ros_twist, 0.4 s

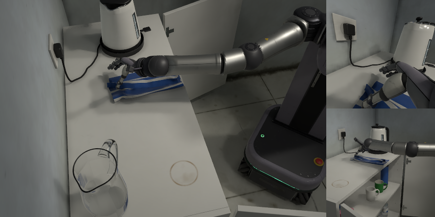R 556 -662 844, 50 -50 -71, -59 -79 14, 80, tips 13 -8 104, 18 82 106, 3 88 106, -12 87 103. Camera 1132 -78 1654, -52 -34 -78, -54 84 -1

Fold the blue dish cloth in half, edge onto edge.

twist: {linear: {x: -0.017, y: 0.042, z: 0.052}, angular: {x: 0.16, y: 0.41, z: 0.24}}
gripper: {position: 0.081}
thumb: {thumb_x: 0.000, thumb_y: 0.000, thumb_z: 0.000}
index: {index_x: 0.000, index_y: 0.007, index_z: -0.002}
middle: {middle_x: 0.000, middle_y: 0.000, middle_z: 0.000}
ring: {ring_x: 0.001, ring_y: 0.003, ring_z: 0.000}
